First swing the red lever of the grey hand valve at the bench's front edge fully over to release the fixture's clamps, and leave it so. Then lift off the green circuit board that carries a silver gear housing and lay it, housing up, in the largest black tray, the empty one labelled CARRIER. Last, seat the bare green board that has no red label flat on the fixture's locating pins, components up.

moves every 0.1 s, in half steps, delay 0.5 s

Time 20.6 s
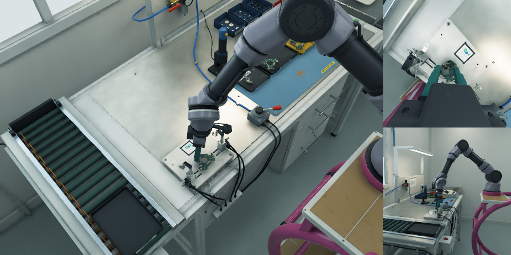C554 R494762410490599501511500599034e557619412

R502498498500500500474
hold
hold
hold
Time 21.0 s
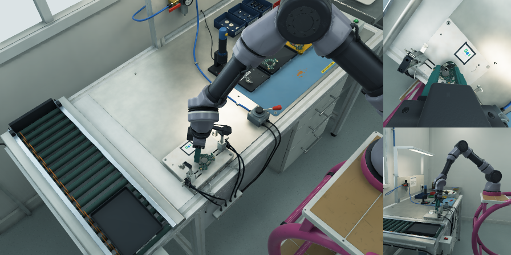C554 R494763410490599501511500599034e556620412

hold
R500496500
hold
R500492500
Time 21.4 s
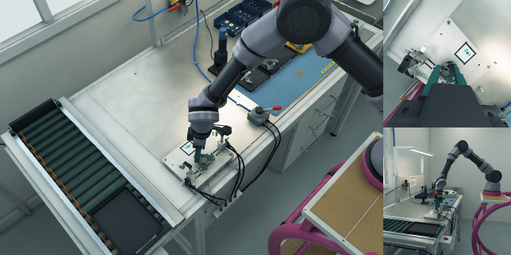C554 R494763410490599501511500599025e556620412

R500486500
R500478500
R502476498
R502470498
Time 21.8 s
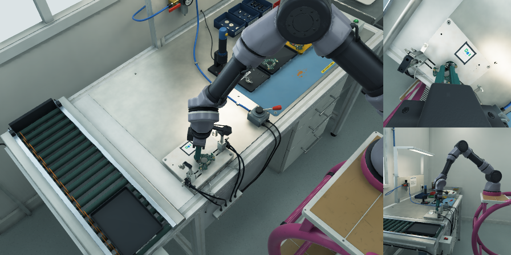C554 R494763410490600501511500599012e556620412

R502468498
R502476498
hold
hold
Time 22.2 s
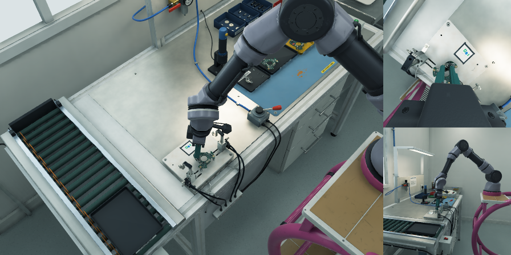C554 R494760410490599501511500599012e558618412

hold
hold
hold
R500498498
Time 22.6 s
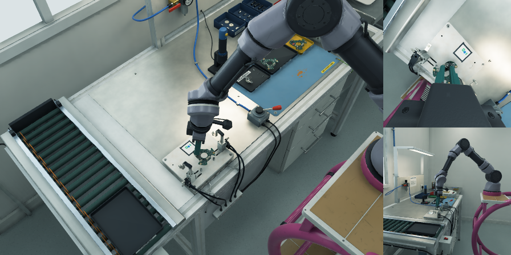C554 R494756410490599501511500599012e560615412

hold
hold
hold
R500474496
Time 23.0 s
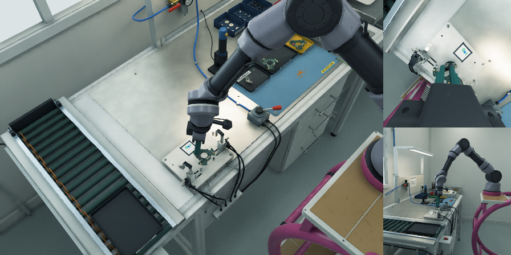C554 R494756410490599501511500599012e560615412

R498448494
R493424490
R483418481
R460436460
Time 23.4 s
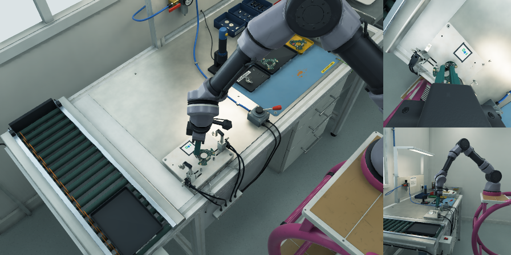C554 R494756410490599501511500599012e560616412

R440466438
R426490426
R424498423
R424502423
